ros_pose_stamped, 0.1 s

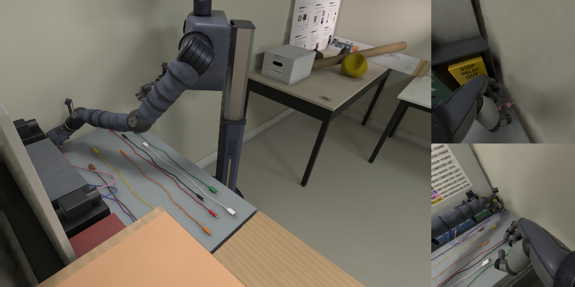R 319 -84 161, 0 87 -50, 100 0 0, 13, tips 17 27 107, 17 67 108, 6 43 74, -10 40 66, -21 39 59. L 710 89 29, 30 -40 -87, -80 -60 0, 11, tips 17 -29 106, 18 -65 108, 6 -44 74, -10 -40 66, -21 -39 60. Base. Camera 58 1108 786, -7 -80 -59, -100 4 6
right_pose: {position: {x: 0.3190, y: -0.0840, z: 0.1609}, orientation: {x: -0.611, y: -0.614, z: -0.353, w: 0.353}}
right_gripper: {position: 0.0134}
right_thumb: {thumb_x: 0.0168, thumb_y: 0.0269, thumb_z: 0.1067}
right_index: {index_x: 0.0173, index_y: 0.0673, index_z: 0.1080}
right_middle: {middle_x: 0.0064, middle_y: 0.0432, middle_z: 0.0740}
right_ring: {ring_x: -0.0098, ring_y: 0.0402, ring_z: 0.0658}
right_little: {little_x: -0.0210, little_y: 0.0387, little_z: 0.0593}
left_pose: {position: {x: 0.7105, y: 0.0892, z: 0.0295}, orientation: {x: 0.865, y: -0.431, z: 0.233, w: 0.114}}
left_gripper: {position: 0.0107}
left_thumb: {thumb_x: 0.0175, thumb_y: -0.0287, thumb_z: 0.1061}
left_index: {index_x: 0.0176, index_y: -0.0652, index_z: 0.1077}
left_middle: {middle_x: 0.0062, middle_y: -0.0436, middle_z: 0.0742}
left_ring: {ring_x: -0.0097, ring_y: -0.0402, ring_z: 0.0657}
left_little: {little_x: -0.0213, little_y: -0.0392, little_z: 0.0598}
base: {forward: 0.0000, left: 0.0000, turn_left: 0.000}

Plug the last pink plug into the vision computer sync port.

right_pose: {position: {x: 0.3189, y: -0.0841, z: 0.1610}, orientation: {x: -0.611, y: -0.615, z: -0.353, w: 0.353}}
right_index: {index_x: 0.0177, index_y: 0.0678, index_z: 0.1081}
right_middle: {middle_x: 0.0064, middle_y: 0.0438, middle_z: 0.0735}
right_ring: {ring_x: -0.0098, ring_y: 0.0401, ring_z: 0.0658}
right_little: {little_x: -0.0207, little_y: 0.0387, little_z: 0.0593}
left_pose: {position: {x: 0.7127, y: 0.0881, z: 0.0244}, orientation: {x: 0.865, y: -0.430, z: 0.234, w: 0.113}}
left_gripper: {position: 0.0110}
left_thumb: {thumb_x: 0.0175, thumb_y: -0.0285, thumb_z: 0.1062}
left_index: {index_x: 0.0173, index_y: -0.0655, index_z: 0.1081}
left_middle: {middle_x: 0.0062, middle_y: -0.0435, middle_z: 0.0744}
left_ring: {ring_x: -0.0100, ring_y: -0.0403, ring_z: 0.0653}
left_little: {little_x: -0.0213, little_y: -0.0391, little_z: 0.0597}
